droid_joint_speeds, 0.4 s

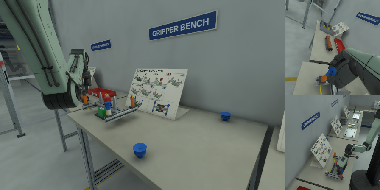R joints -29 17 101 4 -78 -2, 597 326 1004, 3 7 -100, 85 53 6, 18, tips 20 37 148, 31 75 150, 8 74 149, -13 51 67. Torso joints 756. Base. Camera -126 -319 1193, 92 31 -26, 30 -95 -7

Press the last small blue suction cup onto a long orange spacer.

[0.00, -0.01, 0.01, -0.01, 0.00, 0.01, 0.82, -0.005, -0.059, 0.019, 0.007, 0.038, 0.011, 0.000, 0.024, 0.008, 0.000, 0.000, 0.000, 0.001, 0.000, 0.000, 0.000]
